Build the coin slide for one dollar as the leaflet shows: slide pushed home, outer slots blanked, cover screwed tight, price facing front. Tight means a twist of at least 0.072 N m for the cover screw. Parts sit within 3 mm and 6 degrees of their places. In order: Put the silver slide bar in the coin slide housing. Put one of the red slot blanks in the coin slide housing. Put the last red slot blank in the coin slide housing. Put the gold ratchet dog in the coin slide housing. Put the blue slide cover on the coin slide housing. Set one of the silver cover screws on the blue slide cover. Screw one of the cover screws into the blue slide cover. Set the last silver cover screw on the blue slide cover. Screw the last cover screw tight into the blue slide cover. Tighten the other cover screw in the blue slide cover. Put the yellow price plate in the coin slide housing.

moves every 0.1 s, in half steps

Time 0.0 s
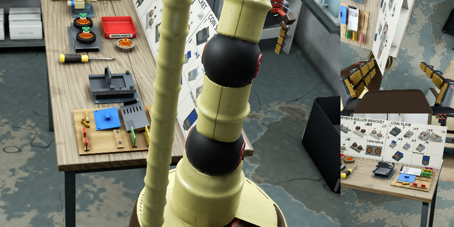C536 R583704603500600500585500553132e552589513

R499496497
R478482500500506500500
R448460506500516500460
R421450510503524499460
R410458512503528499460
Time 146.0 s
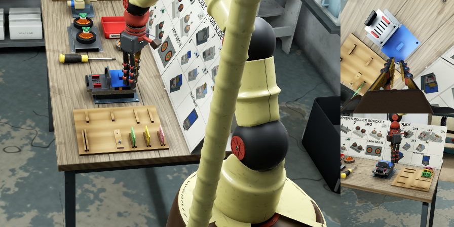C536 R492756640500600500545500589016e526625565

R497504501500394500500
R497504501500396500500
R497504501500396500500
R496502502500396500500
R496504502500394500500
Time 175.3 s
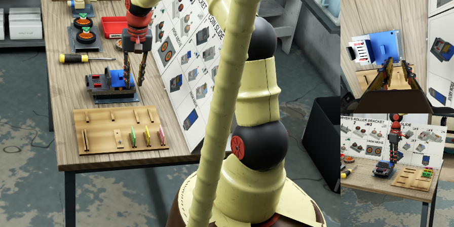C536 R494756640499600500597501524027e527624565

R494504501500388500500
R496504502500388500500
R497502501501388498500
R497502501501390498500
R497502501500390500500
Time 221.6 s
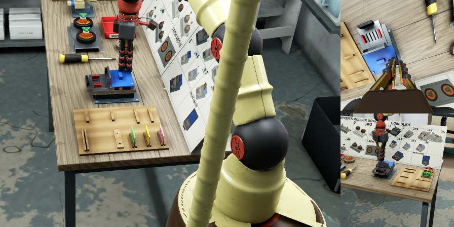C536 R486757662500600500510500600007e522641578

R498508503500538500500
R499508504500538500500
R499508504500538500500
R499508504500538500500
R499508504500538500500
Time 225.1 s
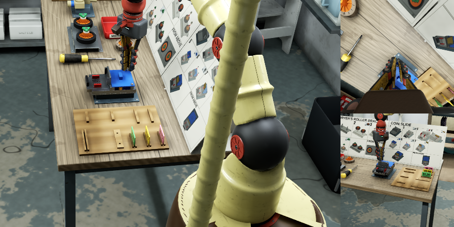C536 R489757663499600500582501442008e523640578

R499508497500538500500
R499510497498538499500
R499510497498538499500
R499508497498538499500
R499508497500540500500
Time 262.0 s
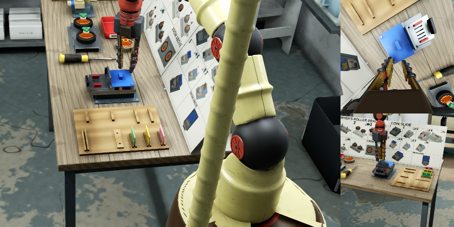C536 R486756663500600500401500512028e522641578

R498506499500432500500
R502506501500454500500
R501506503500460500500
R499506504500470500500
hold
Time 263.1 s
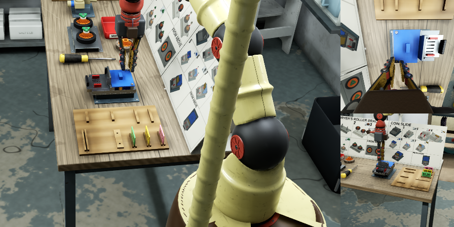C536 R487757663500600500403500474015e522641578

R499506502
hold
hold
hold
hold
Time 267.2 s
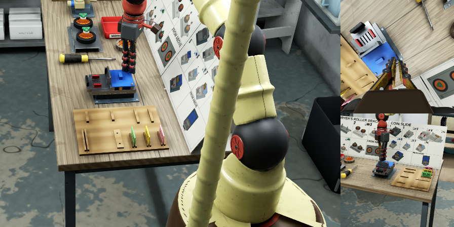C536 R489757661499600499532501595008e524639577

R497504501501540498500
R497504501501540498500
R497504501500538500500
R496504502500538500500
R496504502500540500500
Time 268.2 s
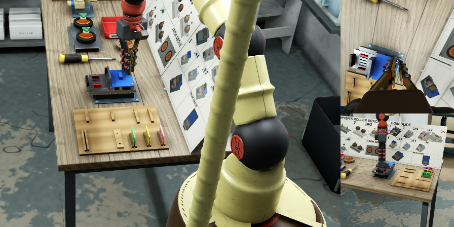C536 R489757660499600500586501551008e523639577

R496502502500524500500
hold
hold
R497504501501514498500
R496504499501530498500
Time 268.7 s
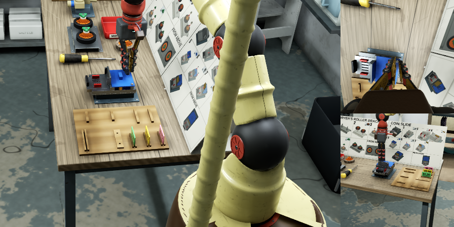C536 R489757660499600500592501538008e523639577

R496504499500540500500
R494504501500540500500
R496504502500540500500
R496504502500540500500
R494504501500540500500
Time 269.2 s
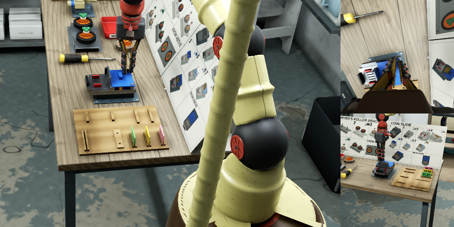C536 R488757660499600500600501503008e523639577

R494504501500540500500
R494504501500540500500
R496504502500540500500
R496504502500538500500
R496504502500538500500
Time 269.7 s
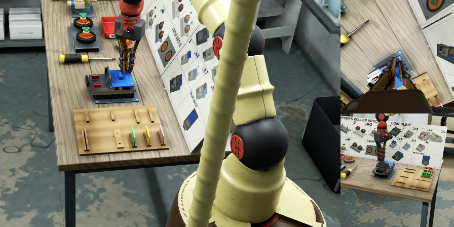C536 R488757660499600500595501468008e523639577

R496504502500540500500
R495504504500540500500
R496504502498540499500
R496504502500540500500
R496504502501540498500
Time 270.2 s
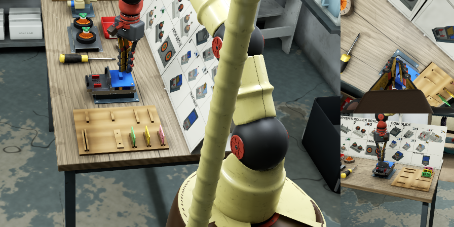C536 R487757660499600500577501437008e522639577

R496504502501540498500
R496504502498540499500
R496504502500540500500
R495504504500540500500
R495504504500538500500
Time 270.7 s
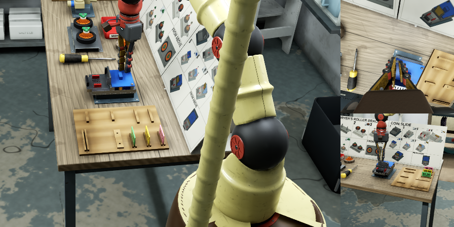C536 R487757661499600500550501413008e522640577

R495504504500538500500
R495504504500540500500
R495504504501540498500
R495504504501540498500
R495504504500540500500
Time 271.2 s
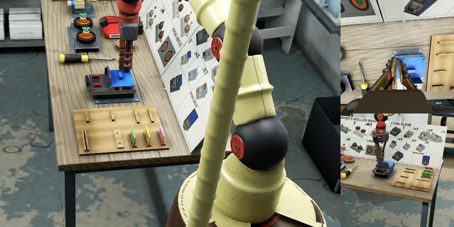C536 R486757661500600501516501401008e522640577

R495504504500540500500
R496504502500540500500
R496504502500538500500
R496504502500538500500
R496502502500540500500
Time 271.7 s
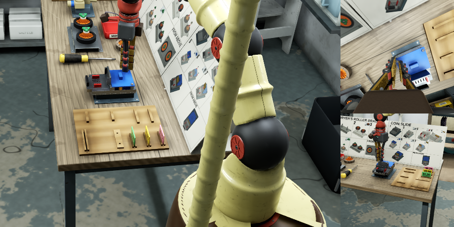C536 R486757662500600500481500402008e522641578

R496502502500540500500
R498504503500540500500
R498504503500540500500
R498504503500540500500
R498504503500540500500
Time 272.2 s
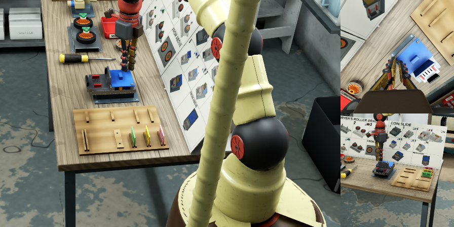C536 R487757662500600500447500415008e522641578

R498504503500540500500
R498504503500540500500
R498504503500536500500
R498504503500522500500
hold
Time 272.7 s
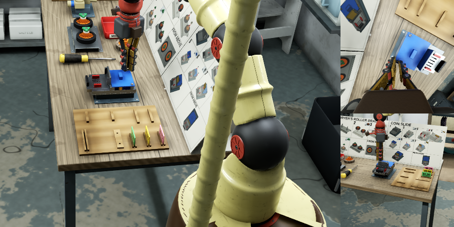C536 R487757663500600500424500435008e522641578

R496504502500502500500
hold
hold
R496504502501498498506
hold
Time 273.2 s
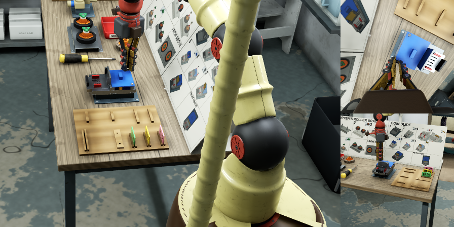C536 R487757663500600500423500436008e522641578

hold
hold
hold
hold
hold
hold
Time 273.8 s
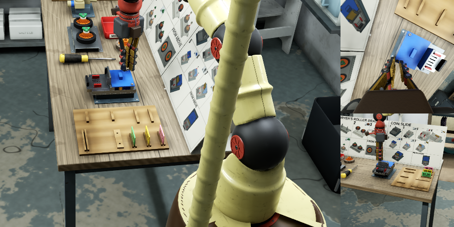C536 R487757663500600501423501436014e522641578

R498504499500500500504
R498502499
R498500499500500500511
R497498501
R497500501
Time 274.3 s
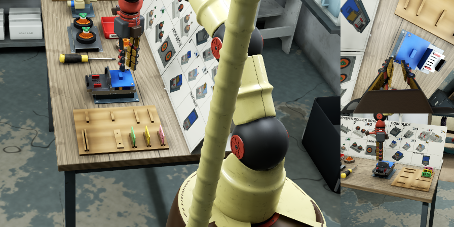C536 R487756663500600501423501436028e522641578

hold
hold
hold
R497504501498456499500
R496504499498412499500
R494502501500390500500
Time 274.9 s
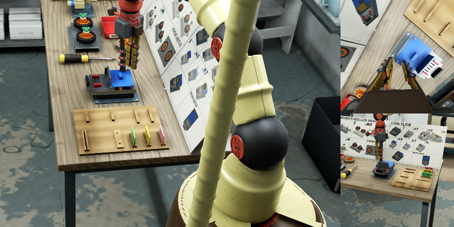C536 R487756663500600500445500416028e522641578

R497502501500388500500
R497502501500388500500
R497504501500390500500
R497504501500390500500
R497506501500388500500
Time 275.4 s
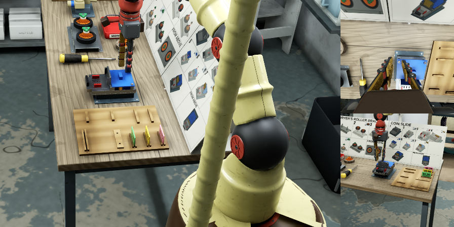C536 R487756663499600501540501408028e522640578

R496504502500388500500
R496504502500390500500
R496502502501390498500
R497504501501388498500
R497504501498388499500
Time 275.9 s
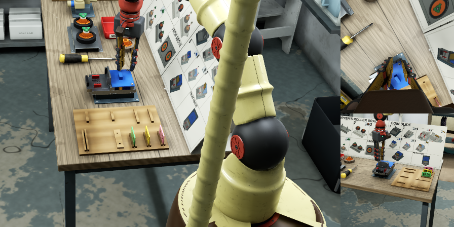C536 R487756663499600501599501484028e522640578

R499504502498390499500
R498504503500390500500
R497504501500388500500
R498504499500388500500
R497504501501390498500
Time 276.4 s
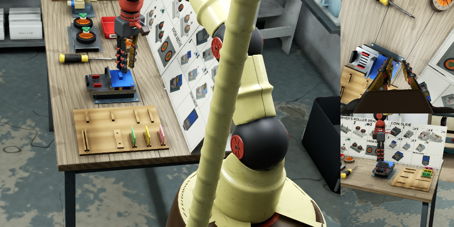C536 R487756663499600499567501574028e522641578

R497504501501390498500
R496504502500388500500
R497504501500388500500
R497504501500390500500
R496504499500390500500
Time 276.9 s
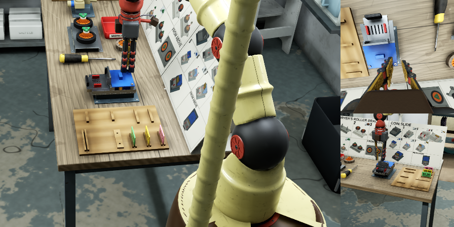C536 R487756663500600500475500597028e522641578

R496504499500388500500
R497504501501388498500
R496504502501390498500
R496504502500390500500
R497504501500394500486
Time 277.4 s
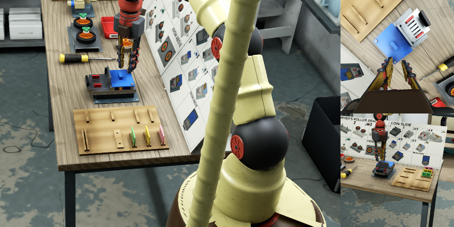C536 R486756663500600500405500532028e522641578

R499506502500418500500
R499506502500444500500
R502508501498458499500
R502508501500464500500
R499508502500476500500
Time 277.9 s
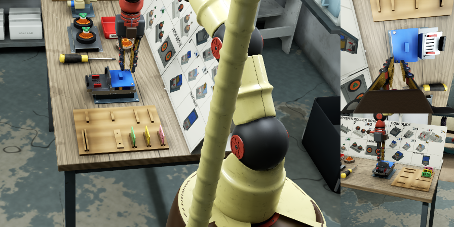C536 R487757663500600500402500478016e522641578

R497506501
hold
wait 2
R496506499500500500493
R496506499500500500493
R497506501501500498493
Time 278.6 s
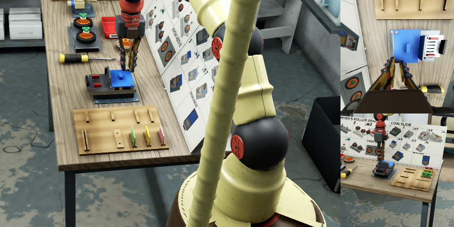C536 R487757663500600500403500474012e522641578

R497506501
R497504501498502499491
hold
R497504501500500500500
hold
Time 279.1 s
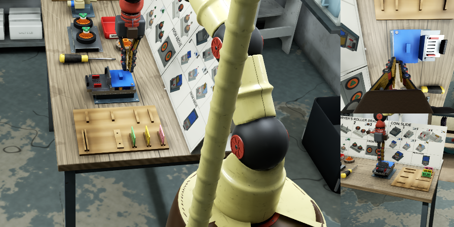C536 R487757663500600500403500474007e522641578

hold
hold
R497504501498516499500
R499504502498532499500
R499504502500540500500
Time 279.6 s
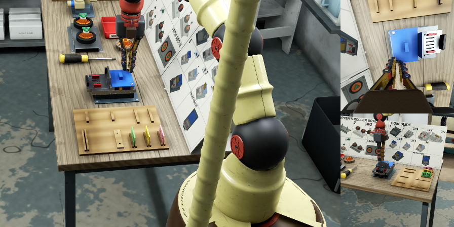C536 R488757663500600500401500488007e522641579

R499504502500540500500
R499504502500538500500
R499504502500538500500
R499504502500540500500
R499504502500540500500
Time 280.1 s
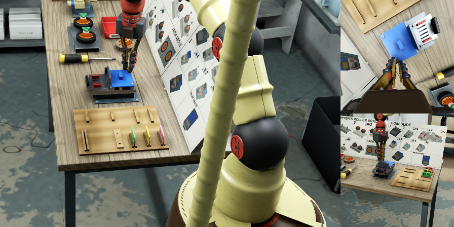C536 R488757663500600500403500524007e523641579

R497504501500538500500
R497504501500538500500
R496504502500540500500
R496504502500540500500
R496504502500538500500
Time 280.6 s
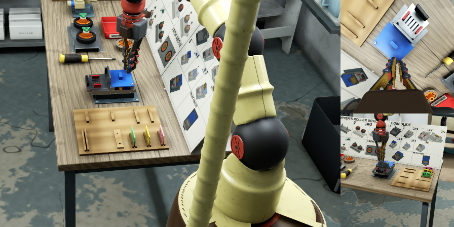C536 R488757663500600500417500556007e523641579

R496504502500538500500
R497504501500540500500
R497504501500540500500
R497504501500540500500
R497504501500540500500
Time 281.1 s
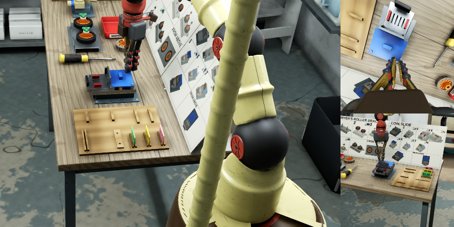C536 R489757663500600499442500581007e523640578

R496504499501538498500
R496504499501538498500
R494504501500540500500
R494504501500540500500
R496504502500540500500
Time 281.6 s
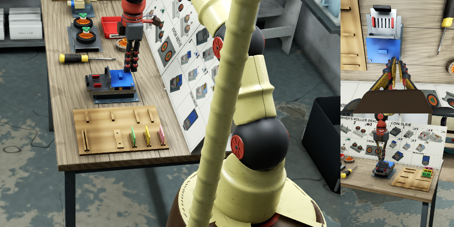C536 R489757662501600499473501596007e523640578

R494504501500540500500
R496504502502540501500
R496504502502538501500
R496504502500538500500
R496504502500540500500
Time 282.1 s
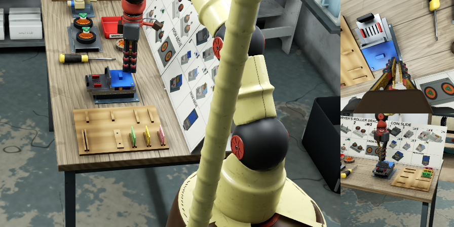C536 R489757662500600499507501600007e523640578

R494504501500540500500
R494504501502540501500
R496504499502540501500
R496504499500540500500
R496504502500540500500
